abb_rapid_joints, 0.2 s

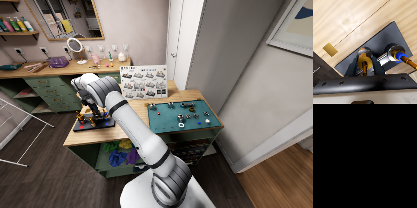R joints -19 50 63 0 67 74, 710 218 88, 0 0 -100, -82 -57 0, 39. Torso joints 480. Base. Head -31 43. Camera -4 107 657, 63 -38 -68, -51 -86 0
MoveAbsJ [-18.6,49.8,62.9,-0.2,67.4,73.6], vmax, fine, tool0;
g_MoveTo 39.3;
Set_torso [480.0];
Set_base [0.0,0.0,0.0];
Set_head [-30.9,42.7];

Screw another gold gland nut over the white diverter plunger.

MoveAbsJ [-18.7,50.0,62.5,-0.4,68.0,101.4], vmax, fine, tool0;
g_MoveTo 30.3;
Set_base [-0.1,0.0,0.0];
Set_head [-30.8,42.7];
